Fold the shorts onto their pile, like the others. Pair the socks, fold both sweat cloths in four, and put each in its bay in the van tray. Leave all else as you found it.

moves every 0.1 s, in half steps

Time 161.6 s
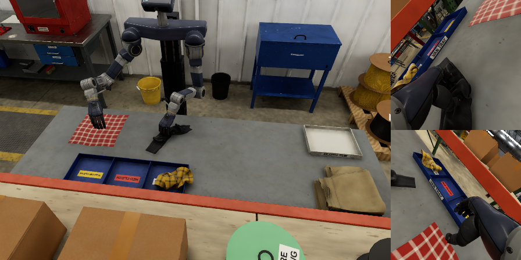C545 R358754525505599487535486408060t515509624i521584626m504584625r488585622l473587609e341745622 L446791543500600499563501578019t515468623i521435625m504433624r488435622l472433609e499771624

Lt502480493i500509497m500505499
L501508502t503475489i500513496m501507498r500502499l501501500
Lt504474486i499516495m501508498l501502500
L503508505r500502500
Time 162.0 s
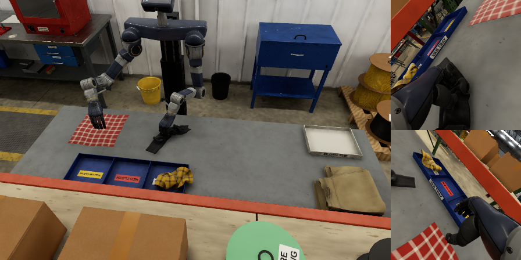C545 R358754525505599487535486408060t515509624i521584626m504584625r488585622l473587609e340745622 L446791543500600499563501578005t516458621i521438623m504437623r488437622l472435609e499771624

Lt503476487m500507498r500502500l500502500
Lt504473485i500519494m500508498r500503500l500502500
L501510502t504472484i500520493m500509497l500502500
Lt504471483i500520492m500509497r500503500l500502500
Lt504470483i499521492m500509497r500503500l500502500
Ll500502500
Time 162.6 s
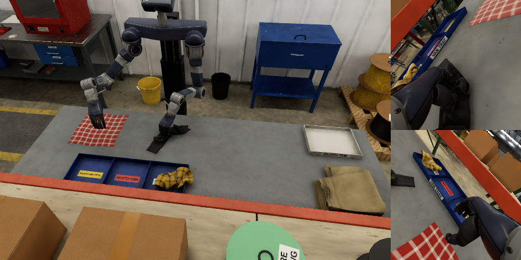C545 R358754525505599487535486408060t515509624i521584626m504584625r488585622l473587609e341745622 L446791543499600499563501578004t516458621i520439624m504439624r487440622l473439609e499771624

Lt504469482i500521492m501509497
L503510503m501510497r500502500l500501500
Ll500501500
Li499522491m500510496r500503499
Lt504468481l500501500
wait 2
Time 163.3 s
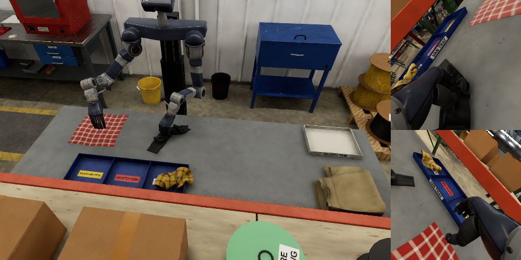C545 R358754525505599487535486408060t515509624i521584626m504584625r488585622l473587609e341745622 L446791543500600499563501578003t517458621i521439625m504440624r487442622l472441609e499771624

L503496505502500501500
L503480505503500503500m501510496
L503462503503500505500t504468481
L503448503500500506500i499523491
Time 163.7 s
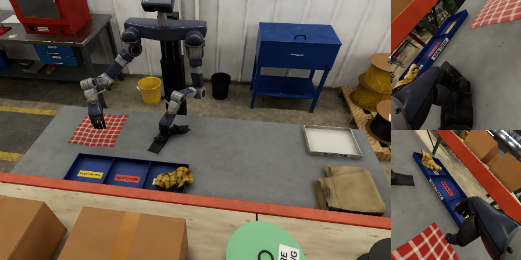C545 R358754525505599487535486408060t515509624i521584626m504584625r488585622l473587609e340745622 L446787544497600500563501578003t517457621i521438625m504440624r487442622l472442609e499771622

L502442501500500508500l500501500
L501442498501502511500t504468481r500502500
L502440494501502511500t504467481m500511495
L500440492501500511500
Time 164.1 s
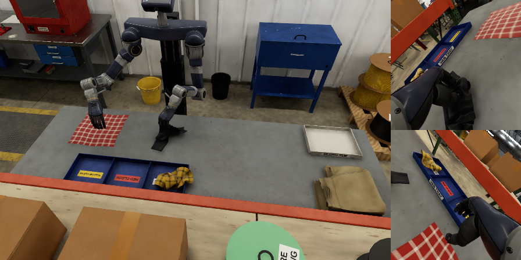C545 R358754525505599487535486408060t515509624i521584626m504584625r488585622l473587609e340745622 L445776543491600501563505577003t517457622i521438625m504440624r487443622l472442609e500770616

L499442489499500512500i499524490r500502499
L498444487499500512500
L496446484500502513500t504467480l500501500
L496450484501502511500
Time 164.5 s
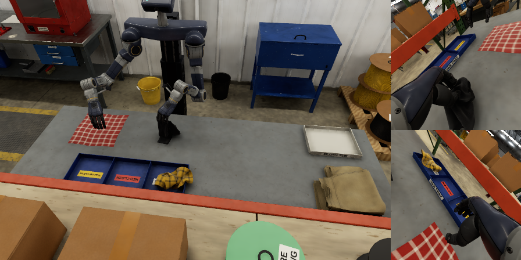C545 R358754525505599487535486408060t515509624i521584626m504584625r488585622l473587609e340745622 L444761540481598500563512577003t517457622i521438626m503440624r487443622l472443609e501767607

L494454484500500508500r501502500
L490456483500500508500
L487458480500500508500
L484458475500502508500
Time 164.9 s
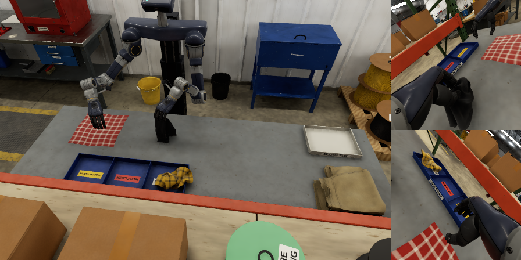C545 R358754525505599487535486408060t515509624i521584626m504584625r488585622l473587609e340745622 L442752535475597500562516577003t517457622i521438626m503440625r488443622l472443609e500763598

L481460472500502508500
L477460470498500508500
L471462471498500508500
L468464468500500506500
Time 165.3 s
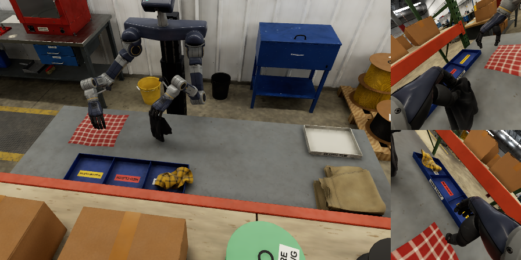C545 R358754525505599487535486408060t515509624i521584626m504584625r488585622l473587609e340745622 L436743528469595500562520576003t517456622i521438626m503440625r488443622l472443609e499757589

L466466465500500506500
L466468465498500506500
L465474469m501512495
L469480472499500504500
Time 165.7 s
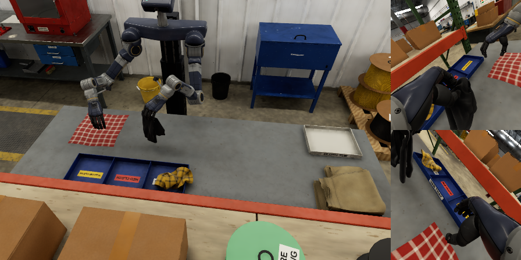C545 R358754525505599487535486407060t515509624i521584626m504584625r488585622l473587609e340745622 L428736520466594500561522576003t517456622i521438626m503440625r488443622l472443609e495750581

L477484479
L485488487
L493494494499500502500
hold
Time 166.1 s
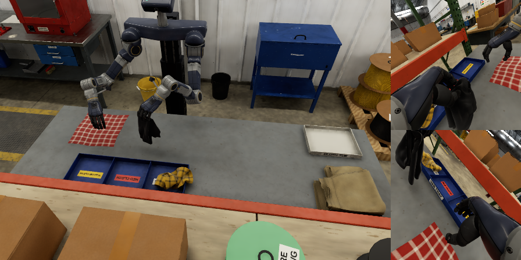C545 R358754525505599487535486408060t515509624i521584626m504584625r488585622l473587609e340745622 L423734517465594501561523576003t517456622i521438626m503440625r488443622l472443609e492747578

hold
hold
hold
hold
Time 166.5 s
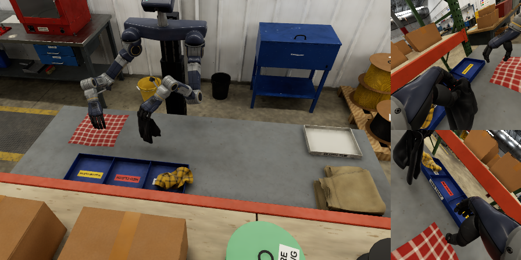C545 R358754525505599487535486408060t515509624i521584626m504584625r488585622l473587609e340745622 L423734516464593500561523576003t517456622i521438626m503440625r488443622l472443609e492747578

hold
hold
hold
hold
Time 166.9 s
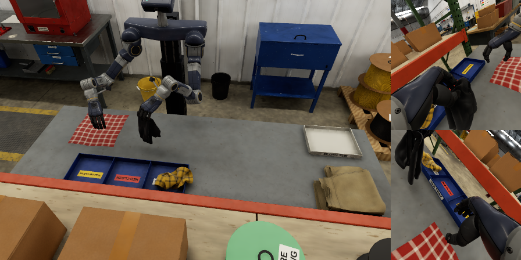C545 R358754525505599487535486408060t515509624i521584626m504584625r488585622l473587609e340745622 L423734516464593500561523576003t517456622i521438626m503440625r488443622l472443609e492747578

hold
hold
hold
hold
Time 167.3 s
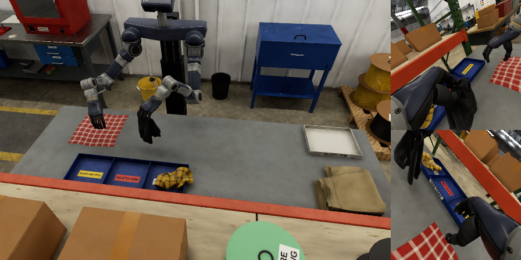C545 R358754525505599487535486408060t515509624i521584626m504584625r488585622l473587609e340745622 L423734516464593500561523576003t517456622i521438626m503440625r488443622l472443609e492747578

hold
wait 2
L492498493
L479498486
L470498481
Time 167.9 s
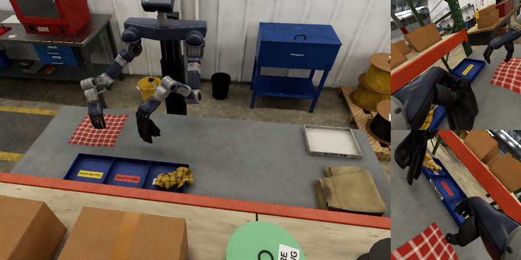C545 R358754525505599487535486408060t515509624i521584626m504584625r488585622l473587609e340745622 L421734515464593501561523576003t517456622i521438626m503440625r488443622l472443609e491746577

L464500475
L462500472
L462502474
L465502475
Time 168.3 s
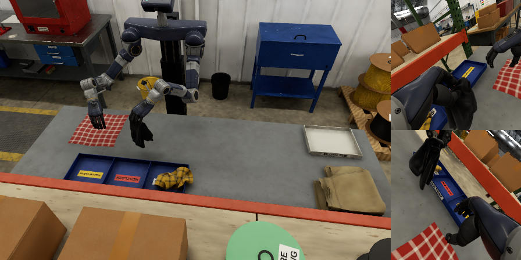C545 R358754525505599487535486407060t515509624i521584626m504584625r488585622l473587609e340745622 L412734508464593501561523576003t517456622i521438626m503440625r488443622l472443609e486741574

L468502474
L469504477
L471508477
L471514477498500501500
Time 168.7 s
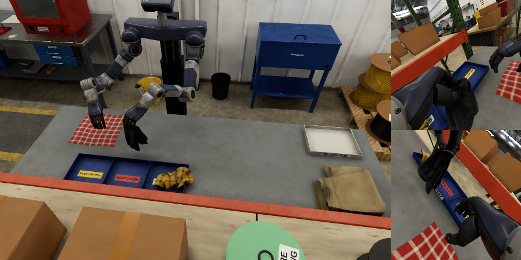C545 R358754525505599487535486408060t515509624i521584626m504584625r488585622l473587609e340745622 L405735503465593501561523576003t517456622i521438626m503440625r488443622l472443609e481737571

L471520477495500503500
L473526478494498505500
L480534484494498505500
L490536497493500502500e504514507
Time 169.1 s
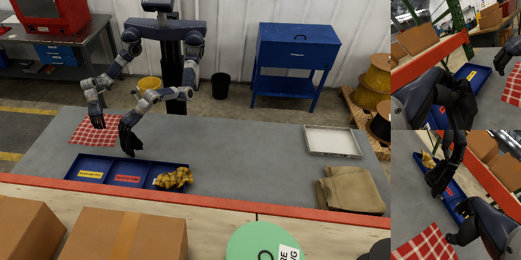C545 R358754525505599487535486408060t515509624i521584626m504584625r488585622l473587609e340745622 L398742497463593498561526575003t517456622i521438626m503440625r488444622l472443609e478736572

L500532508493500502500
L504532522493498502500
L506536535492498500500
L507536542492498500500
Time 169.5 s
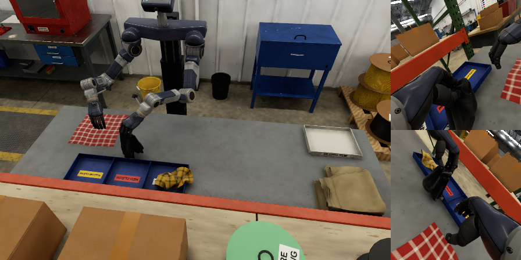C545 R358754525505599487535486408060t515509624i521584626m504584625r488585622l473587609e340745622 L398750501462592492560531574002t517456622i521438626m503440625r488444622l472443609e481744576

L506534543494498500500
L507530542494498500500
L507530540494500500500
L507528540494500500500
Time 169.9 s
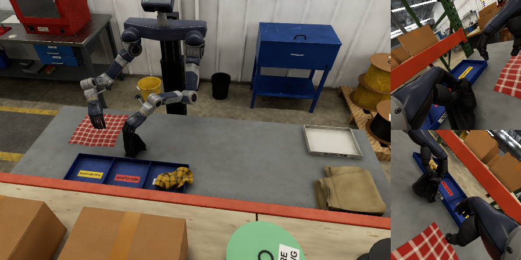C545 R358754525505599487535486408060t515509624i521584626m504584625r488585622l473587609e340745622 L399758510462592487559535573002t517456622i521438626m503440625r488444622l472443609e485753585

L507524540494498500500
L507524542494498498500i499525489
L506524543494498498500
L506524543494498498500
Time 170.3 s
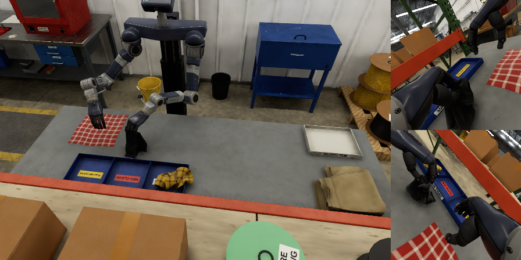C545 R358754525505599487535486408060t515509624i521584626m504584625r488585622l473587609e340745622 L400763518463591482558538572002t516456622i516438625m503440625r488444622l472443609e487760594

L506522545495498496500
L506522545495498496500i504525490
L506522543495498496500
L507522542495498496500
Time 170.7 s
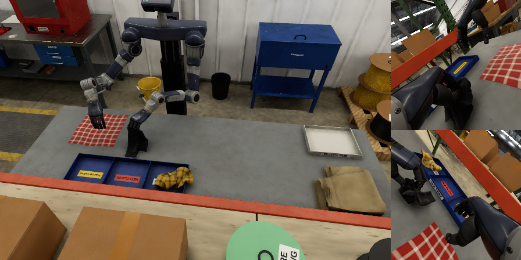C545 R358754525505599487535486408060t515509624i521584626m504584625r488585622l473587609e340745622 L401769528466591477558540571002t517456622i520438626m503440625r488444622l472443609e489765603

L506524543494498498500r500502499
L504524543496498499500
L505524541497498497500
L505524541495498496500
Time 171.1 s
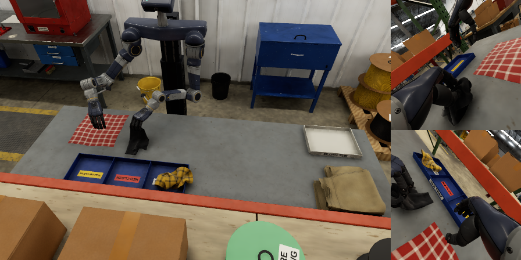C545 R358754525505599487535486408060t515509624i521584626m504584625r488585622l473587609e340745622 L402774537468591473558541571002t518456622i521438626m503440625r488444622l472443609e491769613

L505526541494498498500
L505526541496498499500
L506526543497498497500
L507526542497498497500
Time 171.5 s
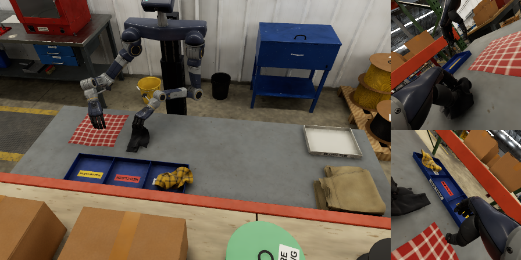C545 R358754525505599487535486408060t515509624i521584626m504584625r488585622l473587609e340745622 L403780546470590470557543570002t518456622i521438626m503440625r488444622l472443609e494771623

L507526540497498497500
L506524535497498497500
L506520529496498499500
L504516522498498499500
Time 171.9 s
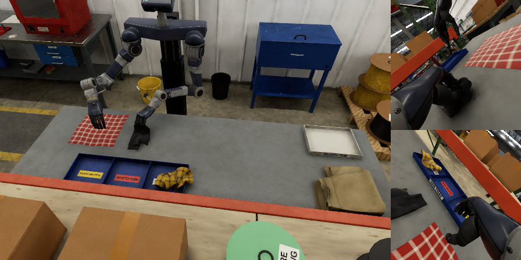C545 R358754525505599487535486408060t515509624i521584626m504584625r488585622l473587609e341745622 L404785552472590467557543570002t518456622i521438626m503440625r488444622l472443609e497772630

L504510516
L502504509498500499500
hold
hold
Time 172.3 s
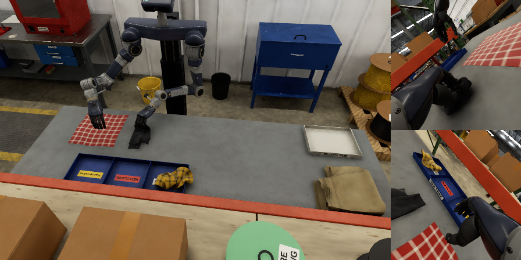C545 R358754525505599487535486408060t515509624i521584626m504584625r488585622l473587609e341745622 L404787555472590466557544570002t518456622i521438626m503440625r488444622l472443609e497772632

hold
L507498504505498497500t502471484i499523491m501510496r500501500l500499500
L510496509510498493500t500486494i499514495m501505498r500498500l500496500
L513496514514500489500t498513502i500497499m500493500r500492499l500487500
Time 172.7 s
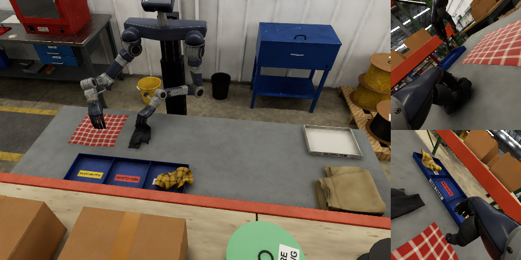C545 R358754525505599487535486408060t515509624i521584626m504584625r488585622l473587609e341745622 L406787556476593470558538572003t518457622i521438626m504439625r487443622l472441609e497772631

L514496517514500489500t497524502i500488499m500486500r500486499l500483500
L515498519511500491500t497527502i501486500m500485500r501487499l500486500
L515500519511500491500t498519501i500489500m500491500r500488500l500491500
L516500517509500492500t500506500i500497500
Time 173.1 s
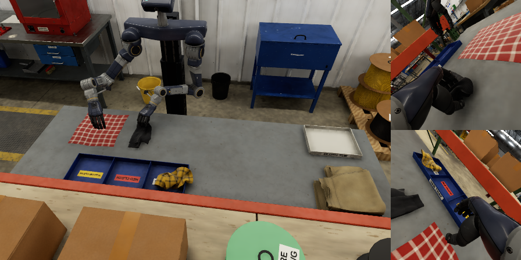C545 R358754525505599487535486408060t515509624i521584626m504584625r488585622l473587609e341745622 L409787560483596479560527575044t514483624i521424625m504425625r488427621l472424609e496772630

L512500516506500495500t500499500m500501500
L511502514505500497500m500501500r500499500
L510502509i500501500
Lt500499500
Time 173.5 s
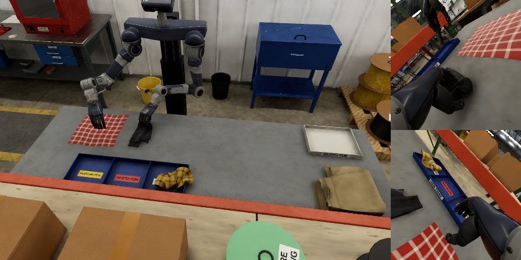C545 R358754525505599487535486408060t515509624i521584626m504584625r488585622l473587609e341745622 L411788563485597482561524576041t515481624i521425625m504426625r488425621l472423609e497772631

hold
hold
L499480502501498498500
L499462502503498497500
L500450500503496497500
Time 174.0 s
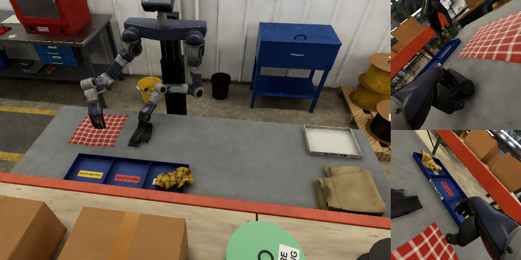C545 R358754525505599487535486408060t515509624i521584626m504584625r488585622l473587609e341745622 L411783563486597482560522577041t515481624i521426625m504426625r488425621l472423609e495772628

L502444499503494497500
L506446495502494499500
L512454489502494499500t500501500i500499500m500499500r500499500l500499500
L522458483502492499500
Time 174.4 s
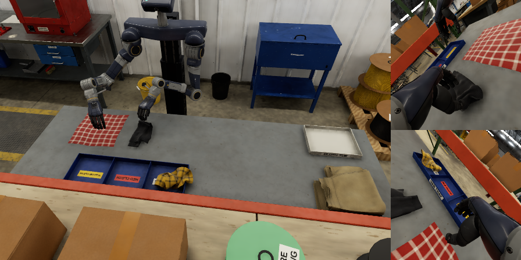C545 R358754525505599487535486408060t515509624i521584626m504584625r488585622l473587609e341745622 L412772561489598484557520580041t515481624i521425625m504425625r488425621l472423609e491771619

L531462480502492499500t500502500i500497500m500497500r500498500l500497500
L538464476502492501500i500498500m500498500r500498500
L548466472502490501500t500503500i500497500m500497500r500497500l500497500
L555470470501490498500
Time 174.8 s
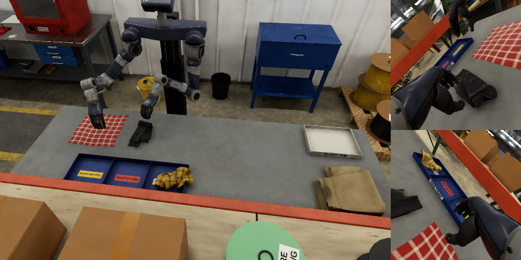C545 R358754525505599487535486408060t515509624i521584626m504584625r488585622l473587609e341745622 L420764556490598485551518584045t515483624i521423625m504423625r488422621l472420609e490770615

L560474465501490498500t500504500i500497500m500496500r500496500l501497500
L566476461500490500500t500504500i500497500l501497500
L572480459500490500500i500497500m500497500r500497500l500497500
L574486461501492498500t501503500i500497500m500497500r500497500l500497500
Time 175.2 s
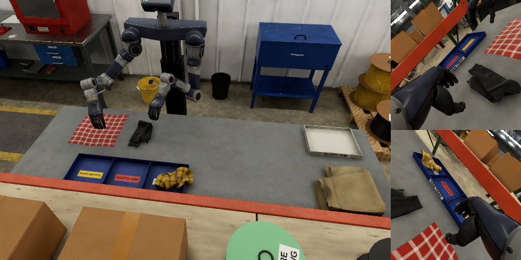C545 R358754525505599487535486408060t515509624i521584626m504584625r488585622l473587609e341745622 L434759547492598484545518588053t514487624i521419625m504419625r488419621l473416609e491769613

L567490463501492498500t501503500i500497500m500497500r500497500l500497500
L555496470500492500500i500497500
L539500480t500502500
L521500492500498500500r500499500
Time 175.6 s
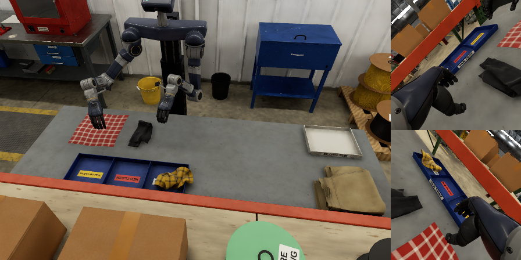C545 R358754525505599487535486408060t515509624i521584626m504584625r488585622l473587609e341745622 L446758540493599484541517590059t515490624i521416625m504416625r487416621l472413609e493769612

hold
L502498501
hold
hold
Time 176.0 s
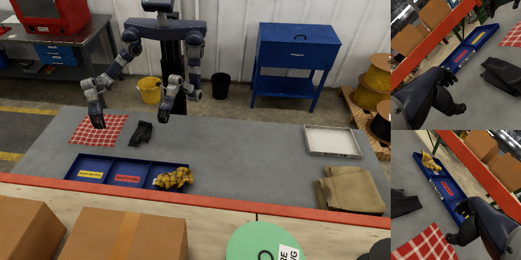C545 R358754525505599487535486408060t515509624i521584626m504584625r488585622l473587609e340745622 L447758539493599484540517590060t515491624i521416625m504416625r487415621l472413609e493769612

B499495500
B498487501
B497479502
B496470502
